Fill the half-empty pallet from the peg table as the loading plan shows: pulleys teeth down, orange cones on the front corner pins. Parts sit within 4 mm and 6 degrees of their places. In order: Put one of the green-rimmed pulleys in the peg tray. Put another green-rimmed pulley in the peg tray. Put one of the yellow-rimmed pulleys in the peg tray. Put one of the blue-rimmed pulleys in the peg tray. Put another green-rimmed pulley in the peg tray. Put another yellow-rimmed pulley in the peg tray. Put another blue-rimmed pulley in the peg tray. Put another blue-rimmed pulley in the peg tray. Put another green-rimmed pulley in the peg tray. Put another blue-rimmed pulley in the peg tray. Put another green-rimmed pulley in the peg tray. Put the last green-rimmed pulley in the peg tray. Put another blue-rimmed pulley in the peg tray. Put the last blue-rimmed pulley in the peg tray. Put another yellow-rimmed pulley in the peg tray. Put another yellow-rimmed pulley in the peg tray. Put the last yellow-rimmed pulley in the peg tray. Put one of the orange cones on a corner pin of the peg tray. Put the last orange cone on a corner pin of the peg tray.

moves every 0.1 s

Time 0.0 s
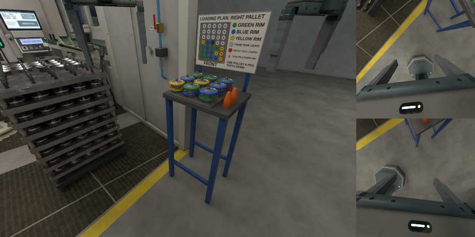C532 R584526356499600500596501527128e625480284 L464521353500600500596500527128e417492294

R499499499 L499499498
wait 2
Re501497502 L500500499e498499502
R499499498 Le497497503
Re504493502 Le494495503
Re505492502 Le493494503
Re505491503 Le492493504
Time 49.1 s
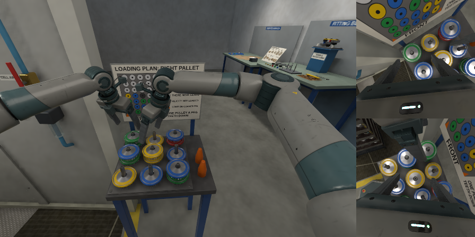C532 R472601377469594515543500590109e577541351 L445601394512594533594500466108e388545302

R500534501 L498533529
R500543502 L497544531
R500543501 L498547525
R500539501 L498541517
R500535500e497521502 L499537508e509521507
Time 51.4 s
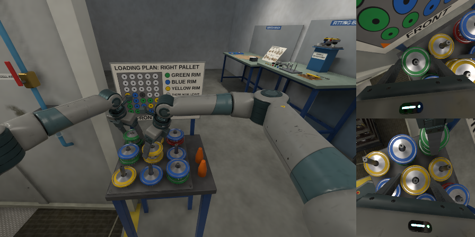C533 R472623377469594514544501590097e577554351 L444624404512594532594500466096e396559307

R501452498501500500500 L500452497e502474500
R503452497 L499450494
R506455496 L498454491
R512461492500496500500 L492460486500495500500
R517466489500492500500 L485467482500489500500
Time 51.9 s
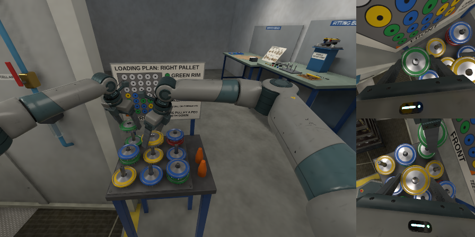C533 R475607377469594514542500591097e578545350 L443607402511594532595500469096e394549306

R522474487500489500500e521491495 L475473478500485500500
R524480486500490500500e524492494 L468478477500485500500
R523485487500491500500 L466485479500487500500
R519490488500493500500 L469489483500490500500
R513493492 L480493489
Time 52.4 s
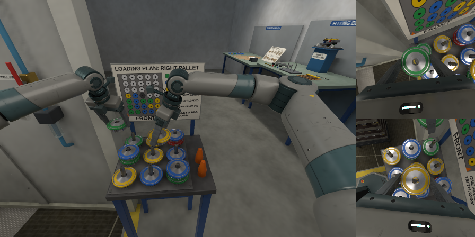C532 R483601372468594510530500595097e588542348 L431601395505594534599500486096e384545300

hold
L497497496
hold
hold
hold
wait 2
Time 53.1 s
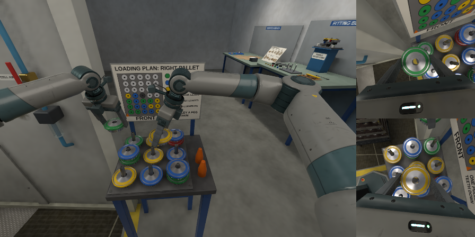C532 R484600372468594510529500596097e590542348 L430600394504594534599500488096e382544298

B502503505
B505509515
B509517526
B513524537
B516531547
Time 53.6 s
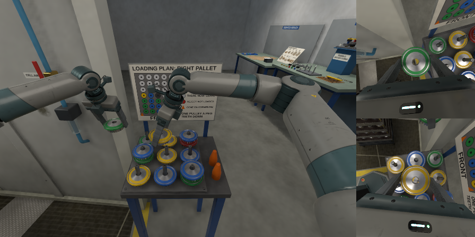C532 R483600372467594510529500596097e592542346 L429600394504594534599500488096e384544300

B519537557
B521542565
B523546571
B524550576
B525552581
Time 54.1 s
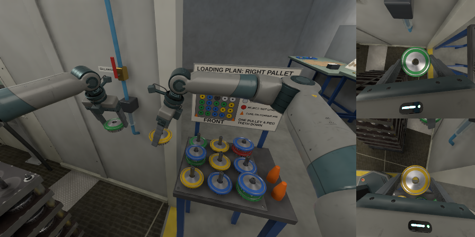C533 R484600371467594510529500596097e596542344 L429600394504594534599500488096e387544300

B525554584
B526554584
B526554583
B525552581
L501497498 B524550577
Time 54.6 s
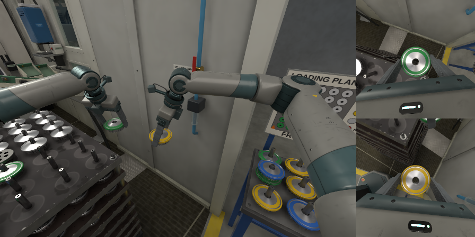C533 R484600371468594510529500596097e596542344 L430600394504594534599500488096e388544300

B522546571
B520542565
B518536557
B516530547
B513523537
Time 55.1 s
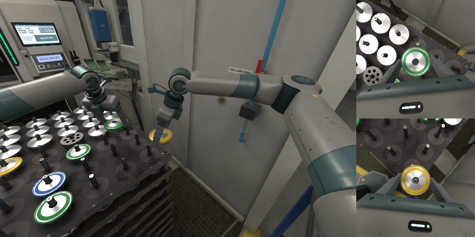C533 R485600371468594510529500596097e594542346 L430600394505594534599500488096e386544299

B509516526
B505509515
hold
hold
hold
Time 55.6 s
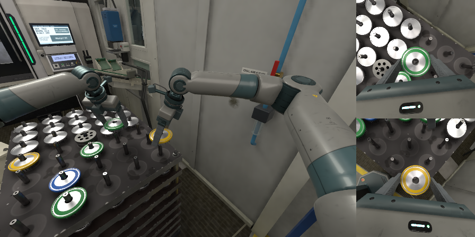C532 R484600372467594510529500596097e590542348 L430600394504594534599500488096e382544298

hold
hold
hold
hold
hold
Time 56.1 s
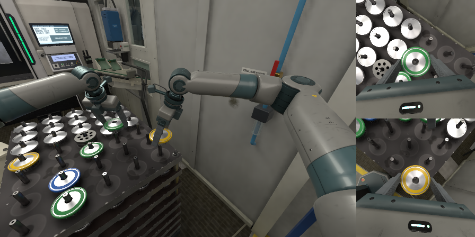C533 R484600372468594510529500596097e590542348 L430600394504594534599500488096e383544298

R498502498 L497502497
R495507497500499500500 L494507496501499500500
R494511497 L493511496
R495513497 L494513496
R497515497 L497514497500499500500
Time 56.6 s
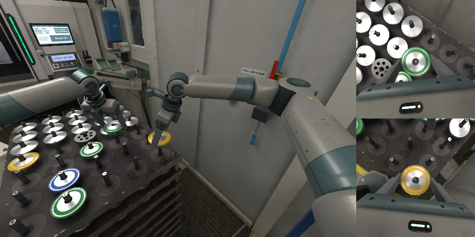C532 R483604371468594509528500596097e588544348 L428604393504594535599500489096e381546297

R499518497 L499517497
R500525498 L500525498
R500532498 L500532498
R500535498 L500535499
R500533499e499519501 L500533498e500518502
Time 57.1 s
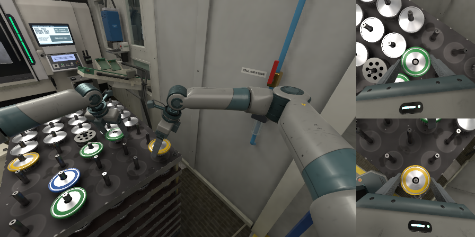C533 R482616371468594509528500596097e588550349 L427616393504594534599500489096e380553297

R501525499e499514501 L500525498
R501517498e498511501 L500517498
R501508498e498508501 L500508498
Re499504500
hold
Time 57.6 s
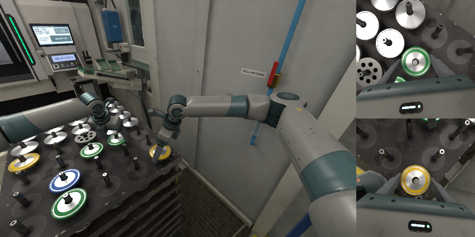C532 R482623371467594509528500596097e588555349 L427623393504594534599500489096e380556297

hold
hold
hold
R500500499500500500514 L500499499500500500514
R500499499500500500511 L501499499500500500512
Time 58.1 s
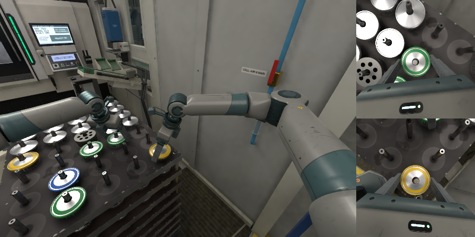C532 R482622371467594509528500596111e588553349 L427622393504594534599500489110e380556297

hold
hold
R500493499 L500493499
R500479499 L500479499
R500466499 L500465499
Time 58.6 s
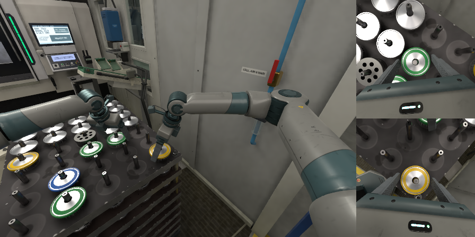C532 R482619371467594509528500596108e588553349 L427619393504594534599500489108e380555297

R500457498 L500456499
R504456499500501500500e501476498 L501456498500503500500e504478502
R509456503501503500500 L503459498500507500500e505479503
R516462506500505500500 L506465498500510500500e505483503
R520471507500505500500 L510471499500511500500e506488503
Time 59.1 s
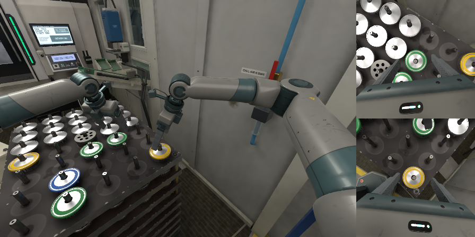C532 R485603373468594511531500595108e590544348 L428604393506594534598500482108e380548297

R518481507500504500500 L510479499500509500500
R512490504 L507488499500506500500
hold
hold
hold
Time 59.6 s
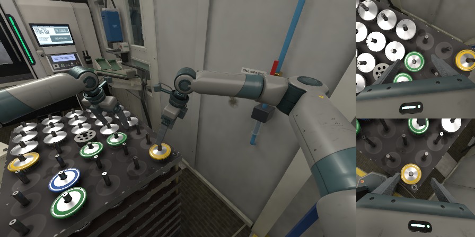C532 R489600374468594512534500594108e593542347 L430600393509594533597500475108e381545298

hold
hold
L499499499
hold
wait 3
B499499498
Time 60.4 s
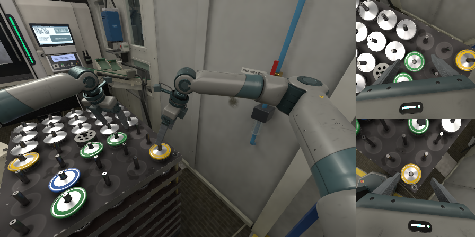C532 R489600374468594512534500594108e593542347 L430600393509594533597500475108e381545298

B496496491
L501498498 B492491481
B487487471
B482482461
B478478451
